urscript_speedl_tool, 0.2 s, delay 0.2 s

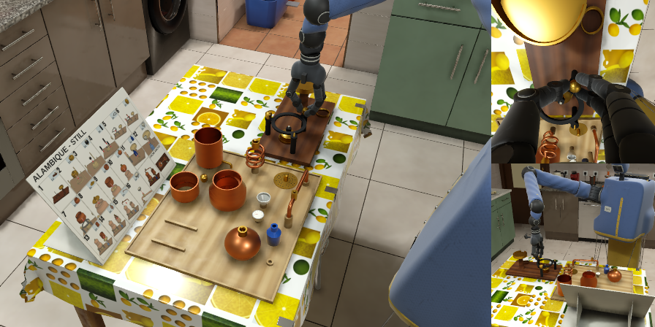R 200 932 1303, 0 100 0, 90 0 -43, 8, tips 0 -16 177, 15 14 178, -15 16 178. Base. Camera 1046, 0 67 74, 100 0 0

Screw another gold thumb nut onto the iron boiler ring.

speedl(in_tool([0.003, 0.007, 0.001, 0.00, 0.00, 1.31]), a=5)
rq_move(255)
set_thumb([0.000, 0.010, 0.000])
set_index([0.000, 0.000, 0.000])
set_middle([0.000, -0.009, 0.000])
set_base([0.000, 0.000, 0.00])
